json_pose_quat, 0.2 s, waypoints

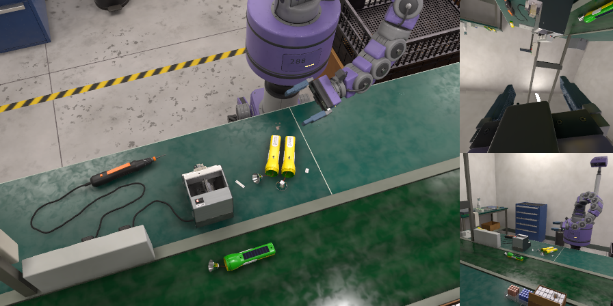R 482 -119 296, 29 -95 -7, 88 30 -36, 94. Base. Camera 1274 -470 1385, -52 9 -85, 20 98 -1
{"arm": {"position": [0.482, -0.119, 0.296], "rotation": [0.464, 0.317, 0.658, -0.501], "gripper": 0.094}, "base": [0.000, 0.000, 0.000]}

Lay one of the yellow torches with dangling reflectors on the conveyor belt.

{"arm": {"position": [0.481, -0.121, 0.296], "rotation": [0.464, 0.318, 0.658, -0.500]}, "base": [0.024, 0.016, 0.000]}
